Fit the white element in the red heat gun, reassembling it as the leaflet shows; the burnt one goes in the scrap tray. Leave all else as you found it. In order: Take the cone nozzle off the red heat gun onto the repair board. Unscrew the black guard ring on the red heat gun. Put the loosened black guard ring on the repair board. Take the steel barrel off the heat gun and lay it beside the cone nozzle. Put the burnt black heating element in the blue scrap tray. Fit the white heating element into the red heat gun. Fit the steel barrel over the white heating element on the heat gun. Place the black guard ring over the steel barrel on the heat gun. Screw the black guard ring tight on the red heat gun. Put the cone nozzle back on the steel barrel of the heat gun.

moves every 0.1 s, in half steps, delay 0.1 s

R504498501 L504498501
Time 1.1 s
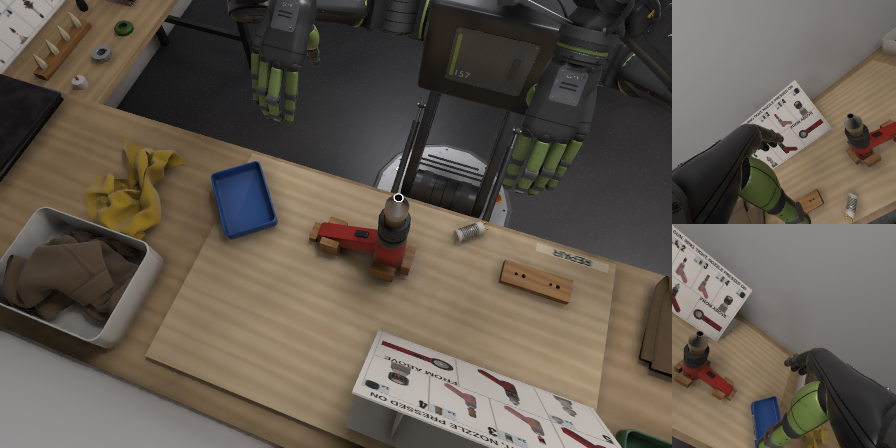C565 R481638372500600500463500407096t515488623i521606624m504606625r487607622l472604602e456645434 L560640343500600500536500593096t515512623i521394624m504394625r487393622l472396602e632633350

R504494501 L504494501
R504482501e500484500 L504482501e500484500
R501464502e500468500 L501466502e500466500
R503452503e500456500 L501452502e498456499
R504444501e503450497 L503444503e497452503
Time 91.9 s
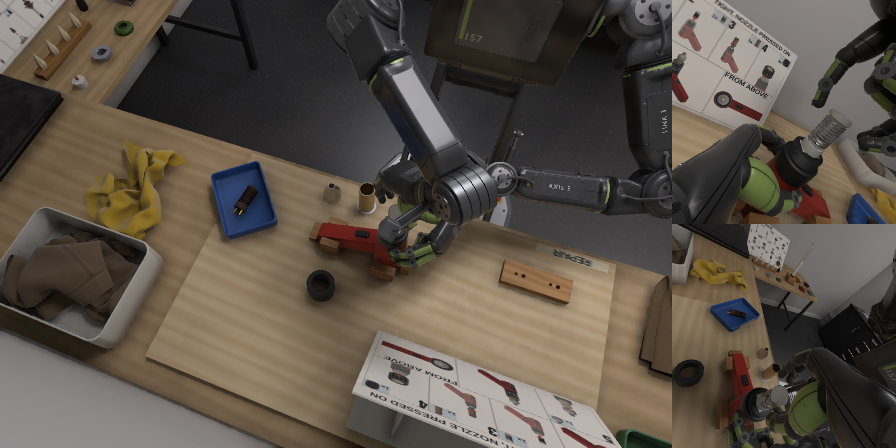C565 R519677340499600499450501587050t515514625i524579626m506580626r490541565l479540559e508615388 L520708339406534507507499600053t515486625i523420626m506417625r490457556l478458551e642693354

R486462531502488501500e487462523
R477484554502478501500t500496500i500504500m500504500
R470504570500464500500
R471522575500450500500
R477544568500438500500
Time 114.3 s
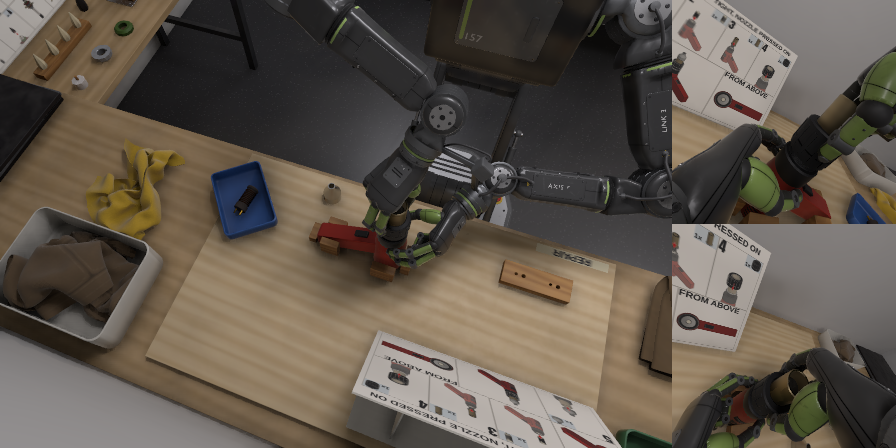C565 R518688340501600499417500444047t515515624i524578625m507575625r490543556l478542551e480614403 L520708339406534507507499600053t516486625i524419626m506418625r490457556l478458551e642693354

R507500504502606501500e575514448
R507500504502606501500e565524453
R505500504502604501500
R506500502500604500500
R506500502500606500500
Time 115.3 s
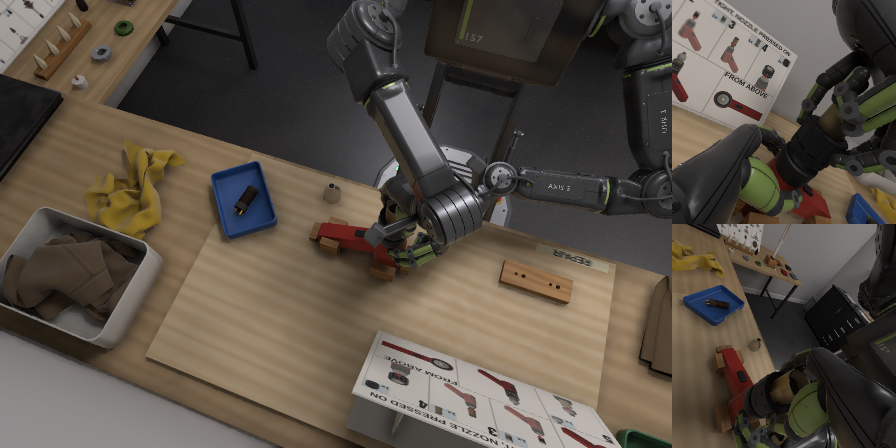C565 R521688340499600500487500599047t516515624i524578625m507574625r490543556l478542551e505628384 L520708339406534507507499600053t516486625i524419626m506418625r490457556l478458551e642693354

R498502499501606498500
R498502499500606500500
R498502501500602500500
R498502501501588498500
R498502501501568498500t503527495i498486498m499488497e449488530
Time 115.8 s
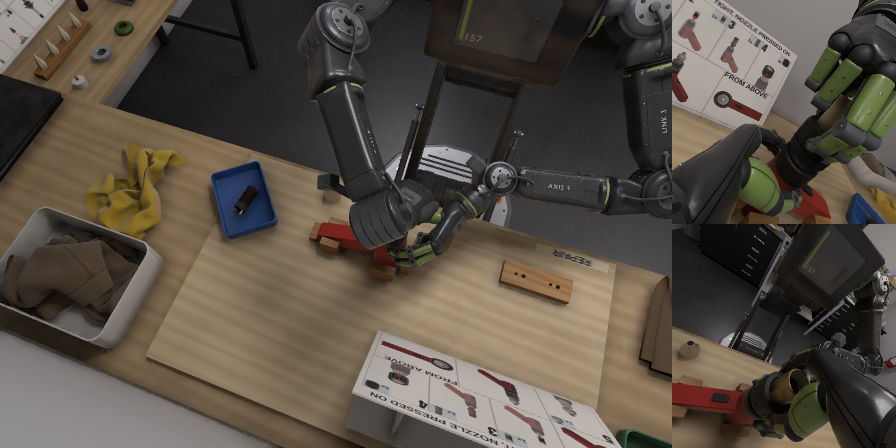C565 R520688338499600500571500570047t515514624i524578625m507574625r490543556l478542551e490630389 L520708339406534507507499600053t515486625i524420626m506418625r490457556l478458551e642693354

R499502504501538498500t501510499i499495499m500496499
Rt501499500i500501500m500501500
Rt501497500i500503500m501503500
Rt502496500i500506500m500505500
Rt501491500i500512500m500514500r500498504l501498502
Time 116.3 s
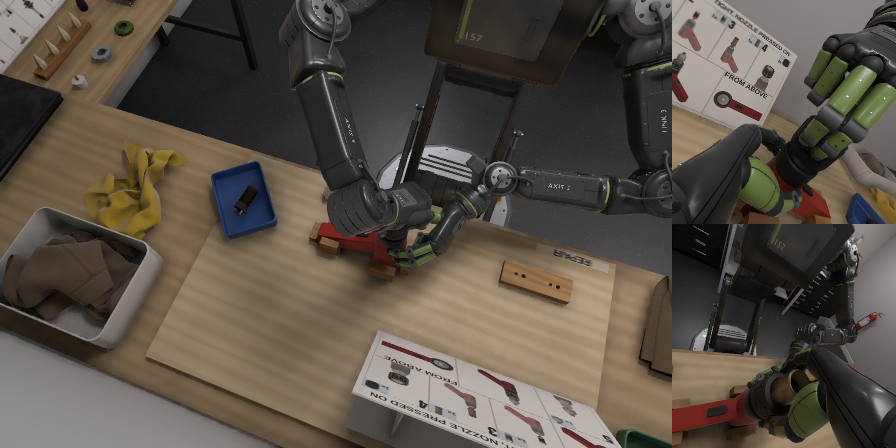C565 R520689338500600501582500558054t515510624i524581625m507577625r490543556l478542551e487628392 L520708339406534507507499600053t516486625i524420626m506418625r490457556l478458551e642693354

Ri500507500m500511500l501497503
Rt500497500m500507500r500498507l500498505
R501496502498496499500t500501500r500500504
R501496502498474499500r500500502l500500502
R503498503500446500500t500502500r500500502l501500502
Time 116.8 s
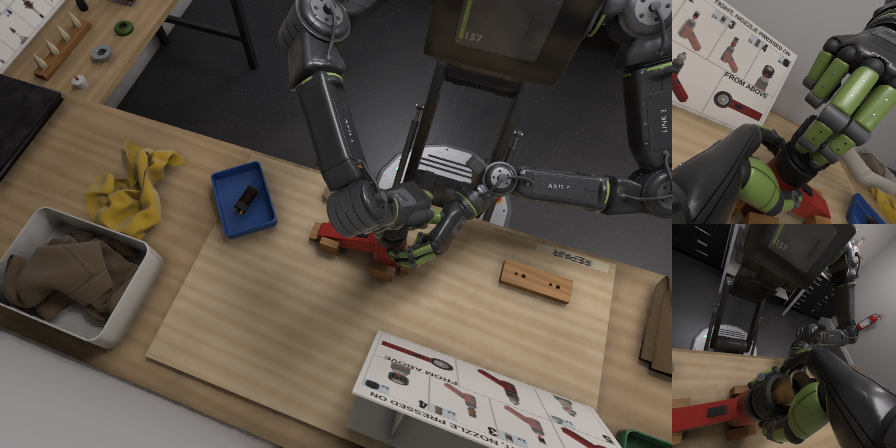C565 R520688339500600500577500564068t515505624i524588625m507588625r490541562l478539556e488628391 L520708339406534507507499600053t516486625i524419626m506418625r490457556l478458551e642693354

R503500505499420502500r500500502
R504498507499400502500l501500502
R503496509500392500500r500500502l500500502
R501498511500392500500e555484485
R497498510499392502500e535474496
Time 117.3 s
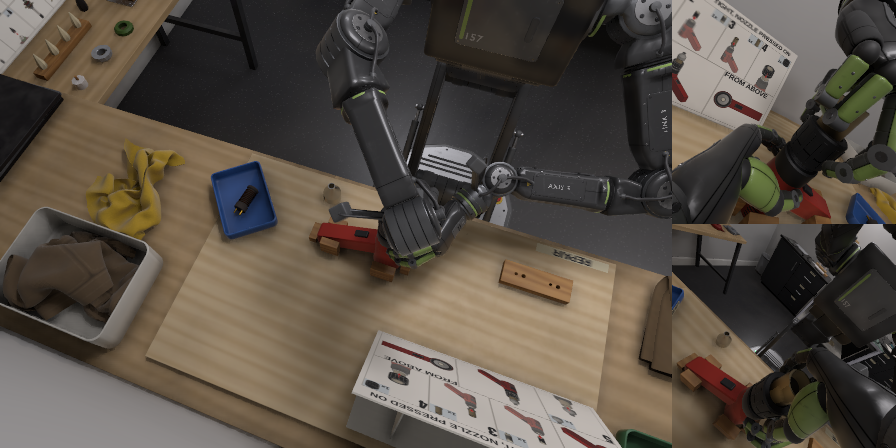C565 R521688339501600500509500600067t515506624i524588625m507588625r490541565l479539559e501631385 L520708339406534507507499600053t516486625i524419626m506418625r490457556l478458551e642693354

R496496507499390502500r500499501e514476502
R494496505499390502500e501466511
R494498506499392502500
R494496506500392500500
R494496505500392500500
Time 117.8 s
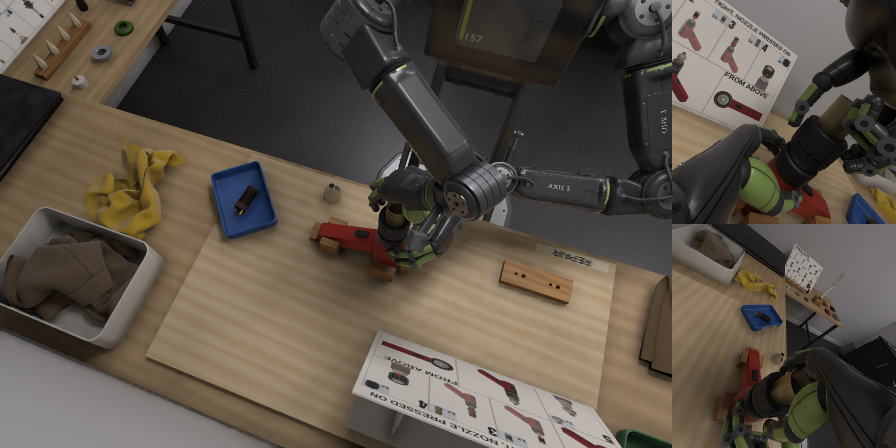C565 R519688340500600499414500551067t515506624i524588625m507588625r490540566l478539559e502619388 L520708339406534507507499600053t516486625i524419626m506418625r490457556l478458551e642693354

R495498503500392500500
R495498503500392500500
R496498501500392500500
R496498501500392500500
R496498499500392500500
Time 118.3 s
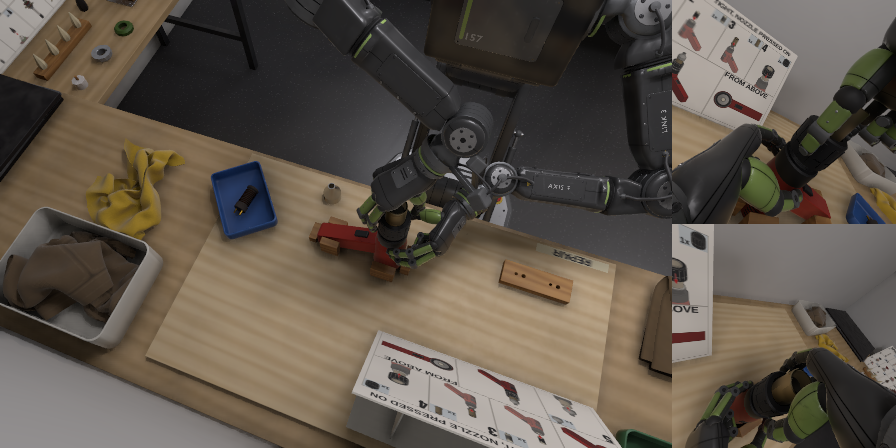C565 R518688340500600500412500453067t515506624i524588625m507588625r490540566l478539559e486612399 L520708339406534507507499600053t516486625i524419626m506418625r490457556l478458551e642693354

R496498499500394500500t500506500i500495500m500495500
R498498499500410500500
R498498499498432499500i500495500m500495500e452512540
R498498499498462499500t499505500i500495500m500495500
Ri500495500m500495500
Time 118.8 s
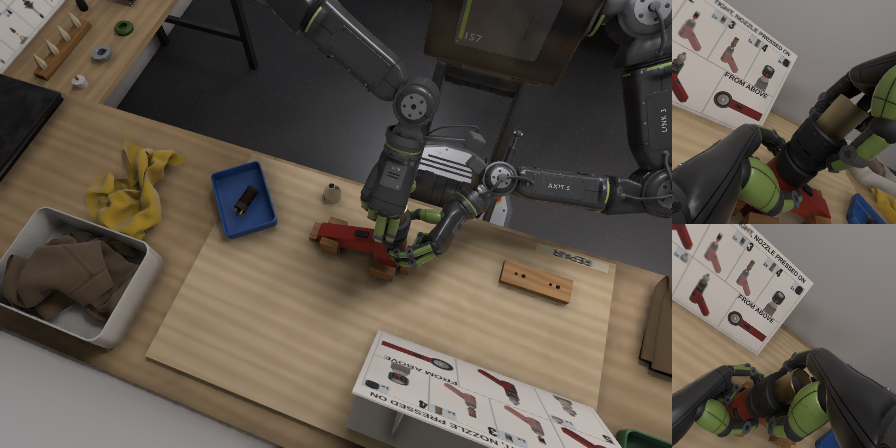C565 R518688339500600500465499406055t515512624i524582625m507582625r490540566l478539559e471615411 L520708339406534507507499600053t516486625i524419626m506418625r490457556l478458551e642693354

Rt500504500i500495500m500495500
Rt500499500i499500500m500495500
R501498502500500500500m500495500
Rt500507500i499496500m500497499r500500499
Rt501522497i499489499m499492498r500500497l501501498
Rt502533492i499484497m499486495
Rt503535491i499483497m499484495r500500497l501501497
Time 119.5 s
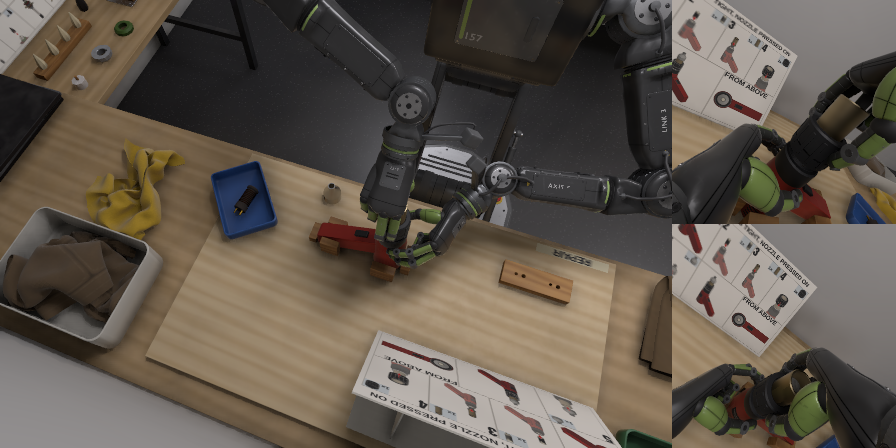C565 R518688339500600500465500406049t515514624i523579625m506577625r490540565l479539558e471615411 L520708339406534507507499600053t516486625i524419626m506418625r490457556l478458551e642693354

Rt503535490i499481496m500483494r500500497
R501498502500514500500m500483495r500500497l500500498
R501498502500540500500r500500497l500500498
R503498505500568500500r500500497l500500498
R505498506500592500500
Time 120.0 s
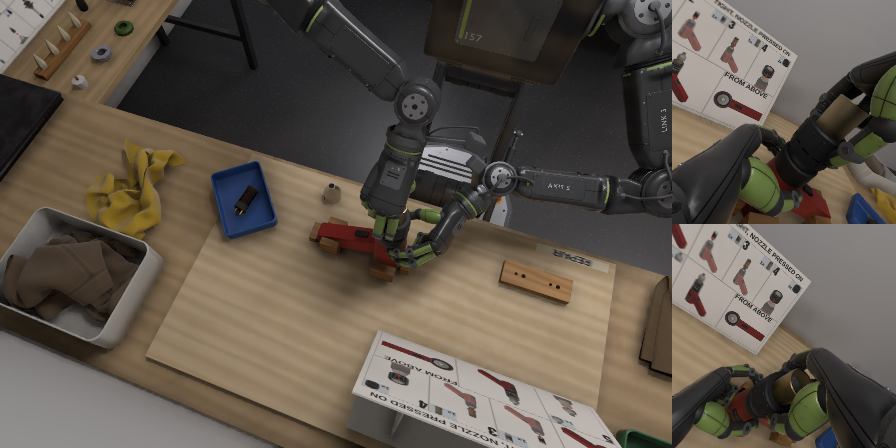C565 R518688340500600500447500415047t514515624i524579625m506576625r490540560l479540555e477613406 L520708339406534507507499600053t516486625i524419626m506418625r490457556l478458551e642693354

R505498506500606500500r500501497l500501498e581494441
R505498506500610500500
R506496506500610500500
R507496504502610501500t505535491r500501499l500501498
R505496504502608501500
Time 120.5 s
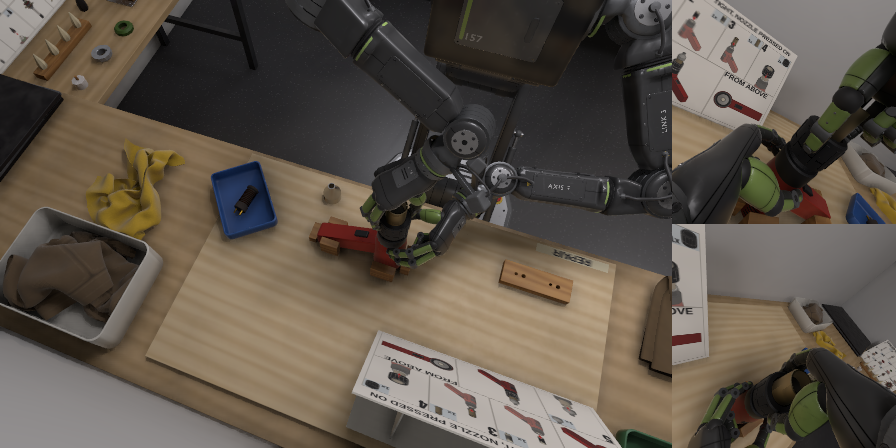C565 R519688340500600499401500487047t514516624i524579625m506576625r490541557l478541552e492614395 L520708339406534507507499600053t516486625i524420626m506418625r490457556l478458551e642693354

R505496504500610500500
R504496501500610500500i497480496r500501499
R504498501500608500500
R504498501500608500500e525534480
R504498501500608500500e517526486
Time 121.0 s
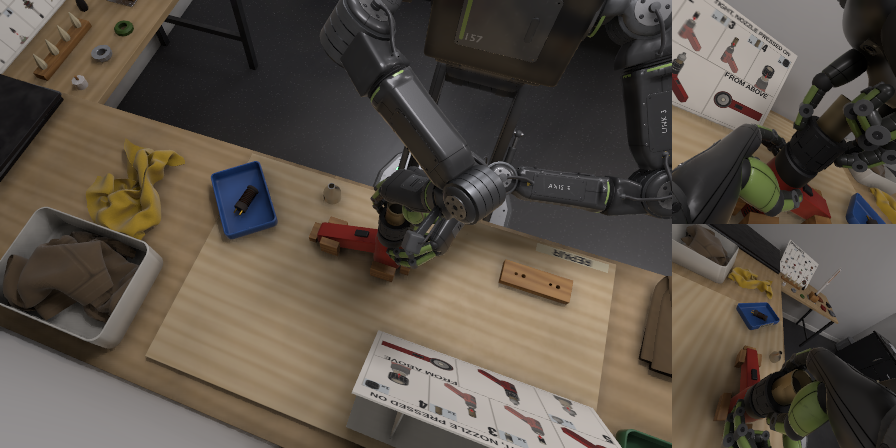C565 R520688340500600500445500584047t515515624i524579625m506576625r490542556l478542551e505626385 L520708339406534507507499600053t515486625i524420626m506418625r490457556l478458551e642693354

R502498501500608500500 L499498502
R500496500500608500500
R500498500500608500500
R498498499501610498500
R498498501501598498500
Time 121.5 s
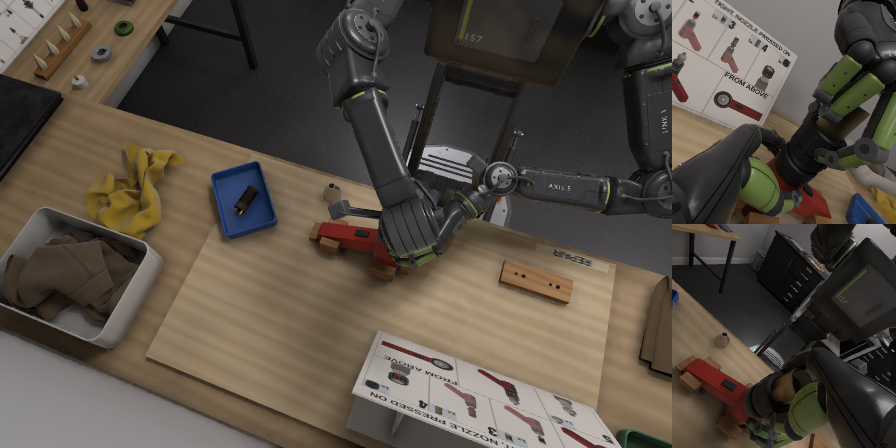C565 R520689339499600500542500591047t516515624i524578625m506575625r490542556l478542551e496631387 L520708339406534507507499600053t515486625i524420626m506418625r490457556l478458551e642693354

R498498501501582498500 Li499511498m500511497
R501496502500556500500t501519497i499490499m500492498
R501496502500526500500t501500500i500501500m500500501
Rt500498500i500502500m500502500
Rt501496500i500504500m500504500
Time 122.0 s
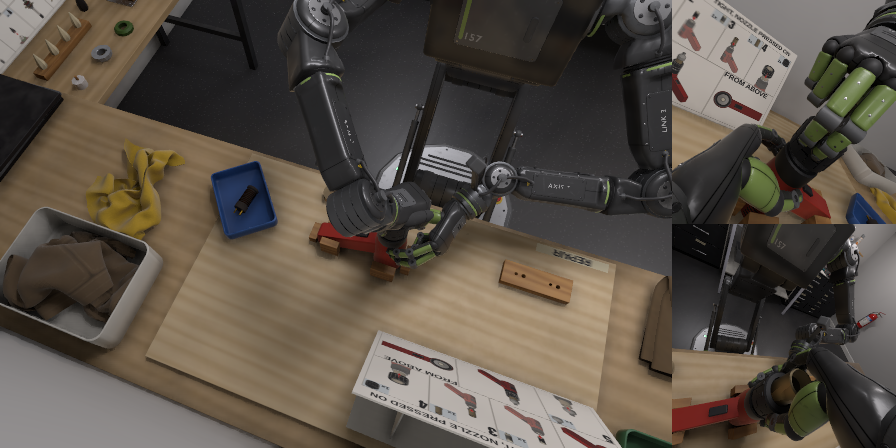C565 R520688338499600501582500557049t515514625i524579625m506576625r490542556l478542551e486629392 L520708339406534507508499600053t515487625i524420625m507418624r490457556l478458551e642693354

R501498504t500491499i500510500m500511499r500499502l500499501
Rt500491499r500497503l501497503
Rt500495500i500504500r500499506l500499504
Rt500500501r500499504l500499503
R499500502500484500500t500502500r500500503l501500506e520502489
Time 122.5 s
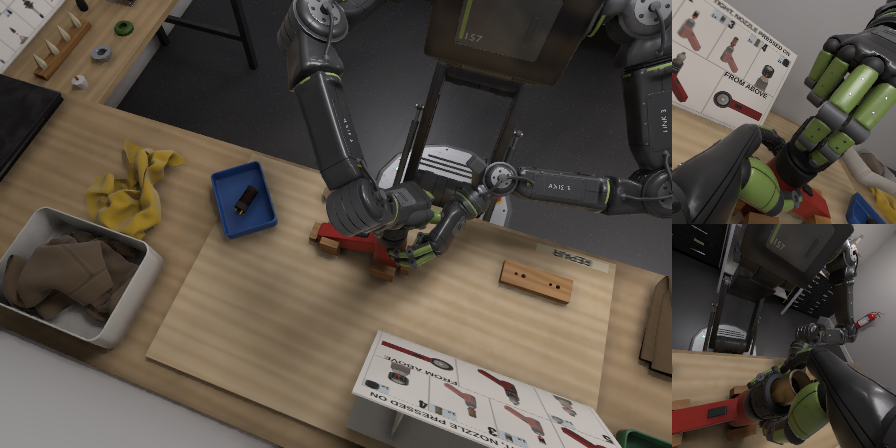C565 R520688338500600501582500557069t515504624i524589625m506587625r490540559l478540553e486629392 L520708339406534507508499600053t515487625i524420625m507418624r490457556l478458551e642693354

R501500504500458500500r500500502
R503498505500432500500t500501500r500500502
R502498507500410500500r500500502l500500501
R502498507500396500500r500500502
R502498507499392502500r500500502e563492479
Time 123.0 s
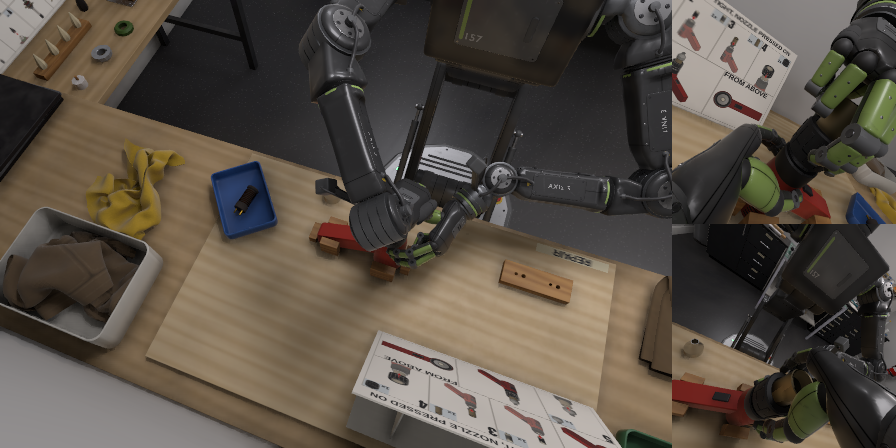C565 R520688339500600500539500592067t515506624i524588625m506587625r490540564l479539559e499631385 L520708339406534507508499600053t515487625i524420625m507418624r490457556l478458551e642693354

R500498508499390502500
R497496510499390502500
R498496508500390500500 Lt502479496i499510499
R498496506500392500500
R496498505500392500500
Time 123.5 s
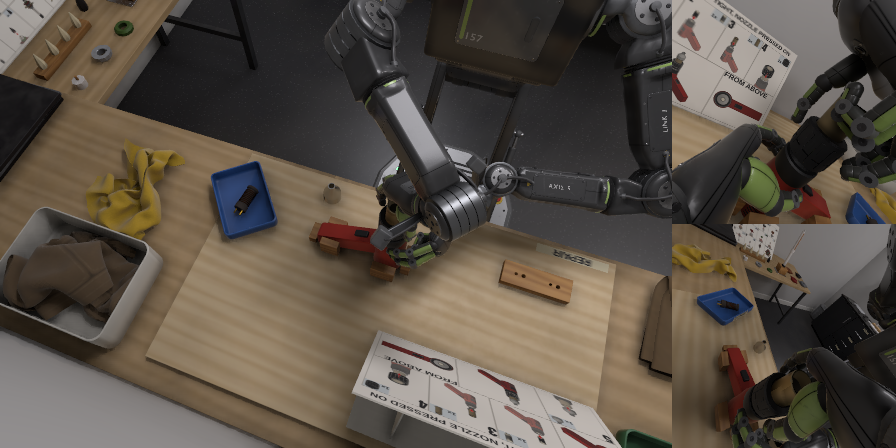C565 R520688340500600500441500581067t515506625i524588625m506587625r490540566l479539559e504623386 L520708339406534507508499600053t516486624i524420625m507418624r490457556l478458551e642693354

R493498504500392500500e475456528
R493498504500392500500
R493498504500394500500e448476534
R495498503500392500500
R498498501500392500500
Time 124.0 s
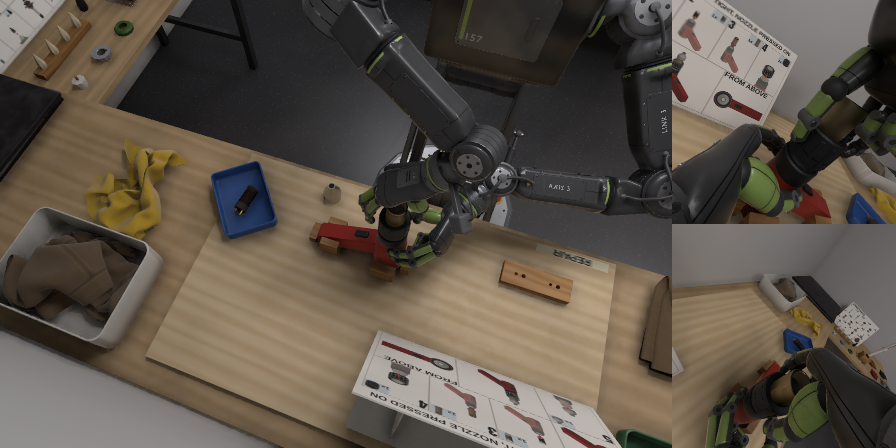C565 R518689340500600500400500492067t515506625i524588625m506587625r490540566l479539559e492614395 L520708339406534507507499600053t516486624i524419625m507418624r490457556l478458551e642693354

R498496499500392500500
R496498499498392499500
R496498499498402499500t500504500i500495500m501495501
R498498499500420500500e442512547
R500498500500446500500t500504500m500495500
